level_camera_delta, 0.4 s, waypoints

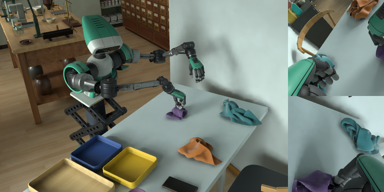R 164 1004 1718, 1 100 0, 98 -1 20, 0, tips 14 42 126, 22 54 127, 4 50 125, -13 47 122, -27 49 109. L 283 890 1872, 1 100 -1, -39 1 92, 59, tips 15 -9 124, 21 -84 125, 4 -84 125, -13 -84 122, -27 -87 110. Base. Camera 1075, -3 47 88, 100 6 0

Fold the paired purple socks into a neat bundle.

R487500490500503500500t502517494i498487496m500498499r500501500l500500500 L500500500500500500499t500499500i500500500m500501500r500500500l499501500
